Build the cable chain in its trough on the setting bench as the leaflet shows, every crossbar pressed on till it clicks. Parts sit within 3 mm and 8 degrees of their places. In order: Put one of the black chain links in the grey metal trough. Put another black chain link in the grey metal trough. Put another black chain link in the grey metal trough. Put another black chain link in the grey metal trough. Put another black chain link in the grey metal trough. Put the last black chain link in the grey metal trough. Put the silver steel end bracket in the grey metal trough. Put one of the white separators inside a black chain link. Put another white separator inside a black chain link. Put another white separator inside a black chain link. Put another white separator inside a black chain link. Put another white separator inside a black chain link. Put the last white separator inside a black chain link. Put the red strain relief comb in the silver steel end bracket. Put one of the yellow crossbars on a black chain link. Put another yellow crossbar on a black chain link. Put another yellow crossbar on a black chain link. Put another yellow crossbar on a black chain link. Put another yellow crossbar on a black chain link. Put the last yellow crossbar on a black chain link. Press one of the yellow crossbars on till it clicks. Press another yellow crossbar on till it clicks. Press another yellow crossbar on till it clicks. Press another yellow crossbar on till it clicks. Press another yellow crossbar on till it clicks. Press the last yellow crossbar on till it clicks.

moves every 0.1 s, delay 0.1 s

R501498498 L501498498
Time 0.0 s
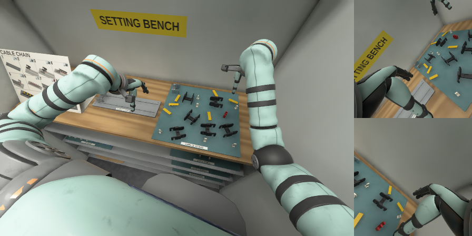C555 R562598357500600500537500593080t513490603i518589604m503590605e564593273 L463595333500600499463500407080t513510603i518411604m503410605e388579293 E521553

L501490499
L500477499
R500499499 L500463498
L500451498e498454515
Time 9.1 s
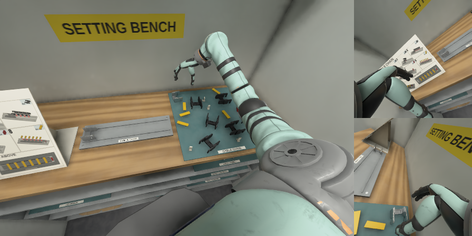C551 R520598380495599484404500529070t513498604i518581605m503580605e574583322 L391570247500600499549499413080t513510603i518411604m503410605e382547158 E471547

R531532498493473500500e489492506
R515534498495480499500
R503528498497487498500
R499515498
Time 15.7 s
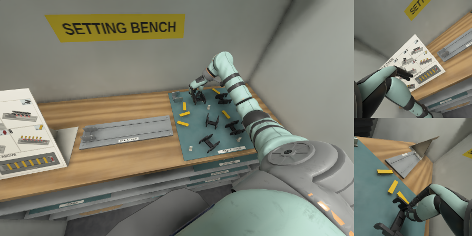C551 R528619372501600501401501489000t513530605i514546606m505537557e577595313 L391570248500600499549499413080t513510603i518411604m503410605e382547159 E471547

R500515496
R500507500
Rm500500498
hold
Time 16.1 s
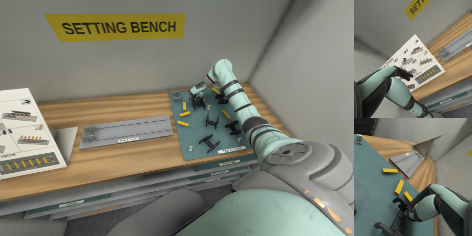C552 R528624371500600500401500489000t513530605i514546606m505537555e576598311 L391570247500600499549499413080t513510603i518411604m503410605e382547158 E471547

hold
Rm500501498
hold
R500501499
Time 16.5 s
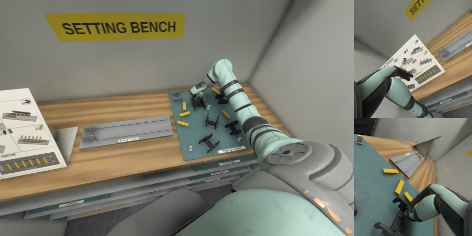C551 R528624371500600500401500489000t513530605i514546606m505538553e576598311 L391570247500600499549499413080t513510603i518411604m503410605e382547158 E471547

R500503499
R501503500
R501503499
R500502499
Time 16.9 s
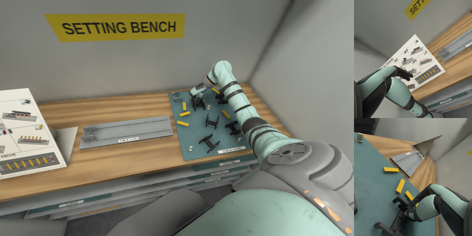C551 R528626371500600500401500489000t513530605i514546606m505538553e575599311 L391570247500600499549499413080t513510603i518411604m503410605e382547158 E471547

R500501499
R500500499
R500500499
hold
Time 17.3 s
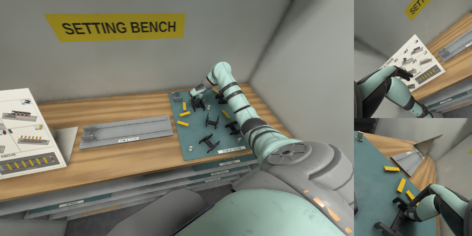C551 R528627371500600500401500489000t513530605i514546606m505538553e575599311 L391570247500600499549499413080t513510603i518411604m503410605e382547158 E471547

hold
R501498499t502509497i501492497
Rt501504499i501497499
Rt500499500i500501500
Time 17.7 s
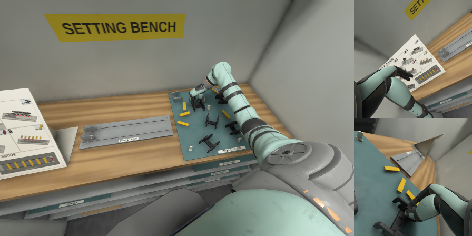C551 R528627371500600500401500489000t513530605i514546606m505538553e575599311 L391570247500600499549499413080t513510603i518411604m503410605e382547158 E471547

Rt500499500i500501500
Rt500498500i500501500
Rt500498500i500502500
R500496499t500495500i499506500m500500501
R500493499t500494500i499508500m500499504
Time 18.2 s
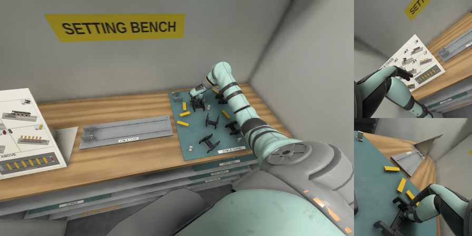C551 R528626371500600500401500489003t513527605i514549606m505538553e575599311 L391570247500600499549499413080t513510603i518411604m503410605e382547158 E471547

R501485499t500496500
R501476500m500499506
R501473500m500500504
R501476499m500501503
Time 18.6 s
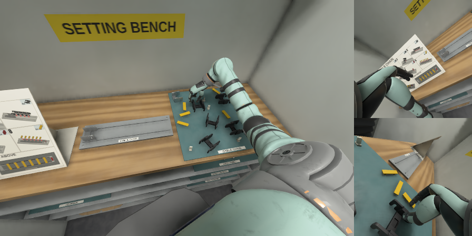C551 R528620371500600500401500489011t513523605i513556606m505536557e577596312 L391570247500600499549499413080t513510603i518411604m503410605e382547158 E471547

R500485499m500500502
Rm500500502
Ri500499499
Rm500500502
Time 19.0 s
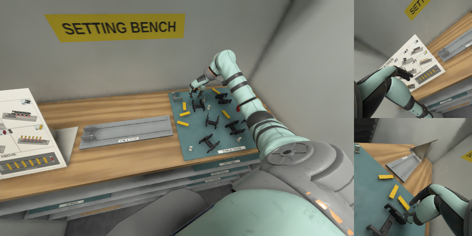C551 R528614371500600500401500489011t513522605i513555605m505537561e578593314 L391570247500600499549499413080t513510603i518411604m503410605e382547158 E471547

hold
Rt500497500i500505501m500500504
Rt500487502i500516502m499502517
Rt500476501i502525501m498519536
Rt500472498i505527498m496547538
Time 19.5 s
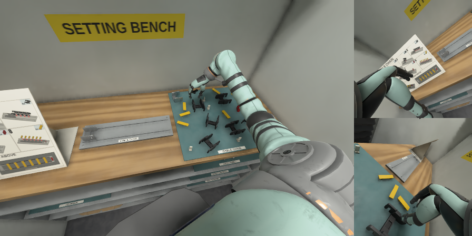C551 R528614371500600500401500489032t512510607i513571607m504539581e578593314 L391570247500600499549499413080t513510603i518411604m503410605e382547158 E471547

Rt500479497i505518497m499546524
Rm500533507
Rm501516500
hold
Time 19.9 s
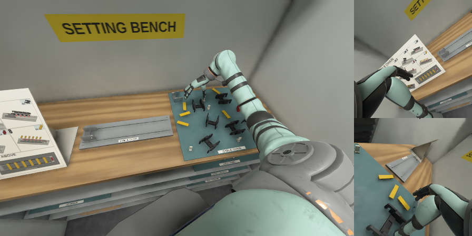C551 R528614371500600500401500489080t512490603i518589604m503586606e578593314 L391570247500600499549499413080t513510603i518411604m503410605e382547158 E471547

hold
hold
R506497502493500499500t500508502i500496501m500496500
R511495506485500498500i500495501m500495500
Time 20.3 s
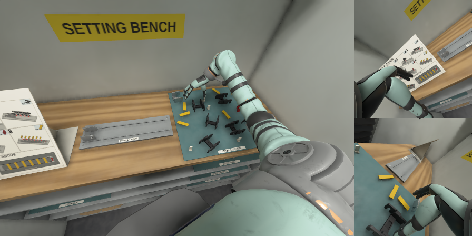C551 R529614371501600495401500488080t512491603i518588605m503589606e578591315 L391570247500600499549499413080t513510603i518411604m503410605e382547159 E471547

R513496508483500498500t500507501i500495501
R513498508485500499500i500496500m500496500
R508498504492501499500i500497500m500496500
Rt500507501i500496501m500498500
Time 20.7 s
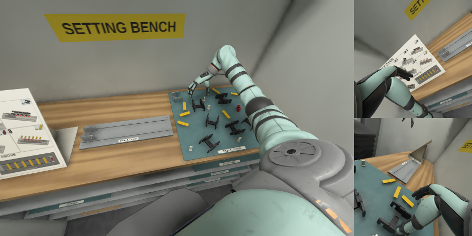C552 R533613374502597475401499489072t512498605i518582606m503584605e575583321 L391570247500600499549499413080t513510603i518411604m503410605e382547158 E471547

Rt501500500i500499500m500499500
R501498499t500499500m500499500
Ri500501499
R500500499500499500500
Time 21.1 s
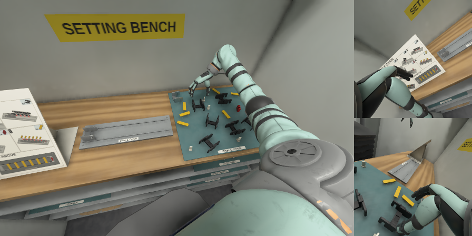C551 R534613374503597475401500489069t513499605i518580606m503581605e575582322 L391570247500600499549499413080t513510603i518411604m503410605e382547158 E471547

R501509497500497500500
R502518494500496500500
R502521493500497500500
R501520493500498500500e494513494
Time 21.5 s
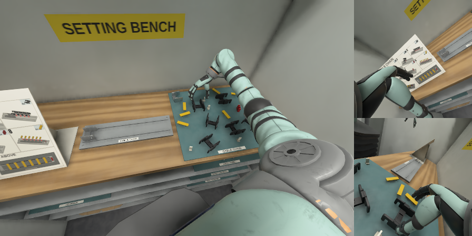C551 R534620372504597474401500485070t513498605i518581605m503581605e574586320 L391570247500600499549499413080t513510603i518411604m503410605e382547158 E471547

R501516494
R501514495
R501509497
R500505498
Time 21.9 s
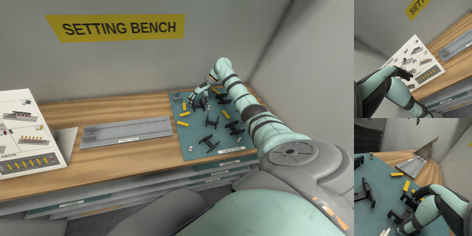C551 R534627370504597475401500484070t513498605i518581605m503581605e573590318 L391570248500600499549499413080t513510603i518411604m503410605e382547158 E471547

R500501498
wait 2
R501499499
Rt500501500i500496500m500498500
Rt500507500i500491500m500492500
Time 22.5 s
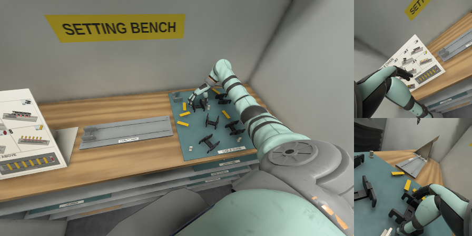C551 R534628370504597475401500484069t513498605i518580605m503581605e573590318 L391570248500600499549499413080t513510603i518411604m503410605e382547158 E471547

Rt500511500i500487500m500488500
Rt500510500i500489500m500488500
Rt500505500i500499500m500495500
Ri500496500m500499499
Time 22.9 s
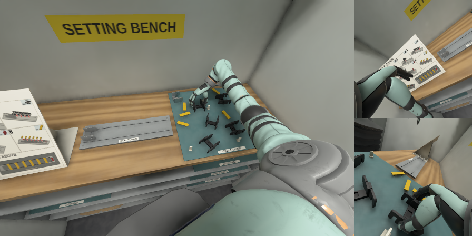C551 R534628370504597475401500484053t513505605i518570605m503571606e573590318 L391570248500600499549499413080t513510603i518411604m503410605e382547158 E471547

Rt501519499i499488499m500495499
Rt502531495i499479497m500490498
R500496499t502535493i499477496m500489498
R500486499t503535492i500476495m500488497
R500473499500501500500
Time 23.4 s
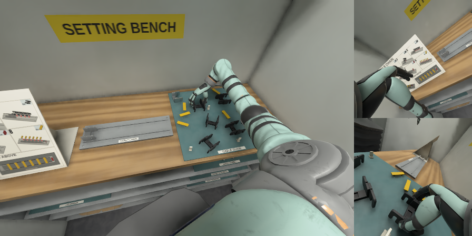C551 R534626370504597475401500484050t512507605i518570605m503570605e574589318 L391570248500600499549499413080t513510603i518411604m503410605e382547158 E471547

R499458497500504500500
R494450493500509501500
R477465479500513501500e516503491
R460484464499516500500e509520484
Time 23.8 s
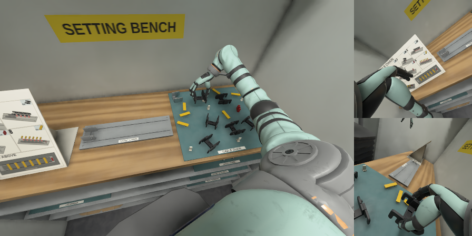C551 R531609368502597475400500494050t513507605i518569605m503570605e579585319 L391570247500600499549499413080t513510603i518411604m503410605e382547158 E471547

R452494457499519501500e504526481
R449498456499520501500e499526482
R449499457499522501500e493523486
R448499460500523502500e487521490
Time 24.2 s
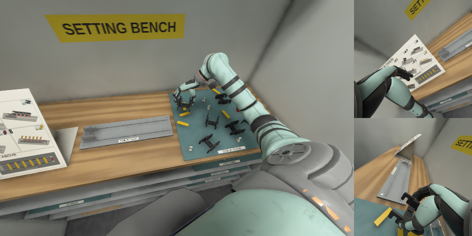C551 R507608348495597475404501527050t513507605i518569605m503570605e581596310 L391570248500600499549499413080t513510603i518411604m503410605e382547159 E471547

R445498464500523502500e477518496
R442498468500524501500e467515501
R439498473500524501500e456512505
R437498477500524502500e446510505
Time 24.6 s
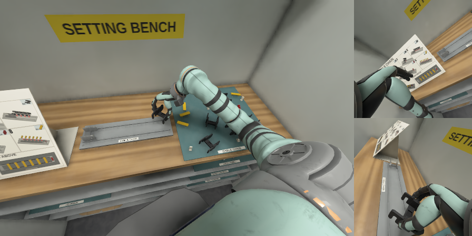C551 R485608335487597479417501555050t513507605i518569605m503570605e572601310 L391570248500600499549499413080t513510603i518411604m503410605e382547159 E471547

R435498483500524502500e438507503
R435498487501524501500e433503500
R434498488501523501500e430498495
R434497490501522501500
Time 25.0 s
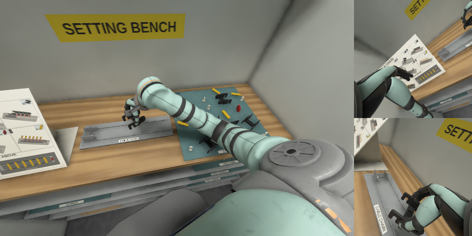C551 R452608328479597485445501584050t513507605i518569605m503570605e539603311 L391570248500600499549499413080t513510603i518411604m503410605e382547159 E471547

R434497490501520501500e435479494
R436499490501519501500e443464503
R445506492501517501500e453461504
R458514495501513501500e462474495
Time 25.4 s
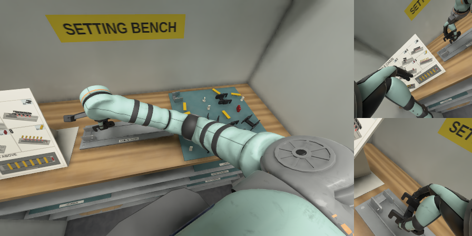C551 R425609325476597492471501596050t513507605i518569605m503570605e513591311 L391570248500600499549499413080t513510603i518411604m503410605e383547159 E471547

R477518498501509501500e478492490
R494520499501505501500e493503492
R501512499501502501500e500503497
hold
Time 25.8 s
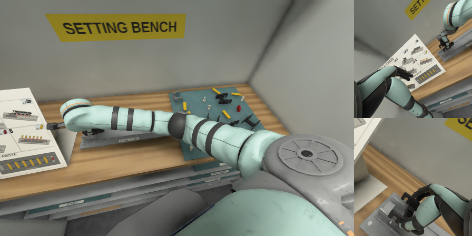C551 R418617324475597495480500598050t513507605i518569605m503570605e508589308 L391570248500600499549499413080t513510603i518411604m503410605e383547159 E471547

hold
R501498500500500501500
hold
hold
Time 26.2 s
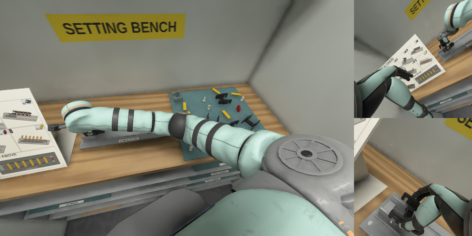C551 R418617325475597495480500598050t513507605i518569605m503570605e508589308 L391570248500600499549499413080t513510603i518411604m503410605e383547159 E471547

R501500500500501500500
R501503500500501501500
R501503500500501501500
R502503500
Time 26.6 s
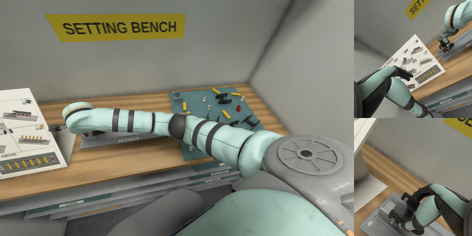C551 R418619325474596495481500598050t513507605i518569605m503570605e508590307 L391570248500600499549499413080t513510603i518411604m503410605e383547159 E471547

R502504500
R502504500
R501503499
R501503499
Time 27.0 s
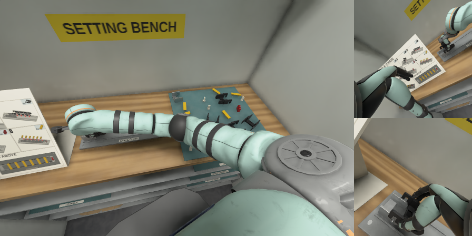C551 R418621325474596496482500598050t513507605i518569605m503570605e509591307 L391570248500600499549499413080t513510603i518411604m503410605e383547159 E471547

R501503499
R501503500
R502503500
R502503499
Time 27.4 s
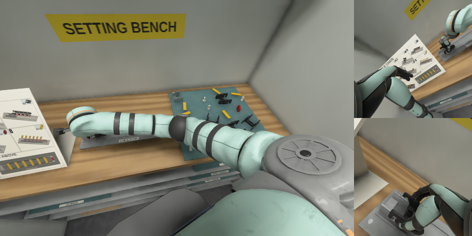C551 R418623325474596495482500598050t513507605i518569605m503570605e509591307 L391570248500600499549499413080t513510603i518411604m503410605e383547159 E471547

R501503499t502534492m501489498
R501503500
R501504499
R501504499
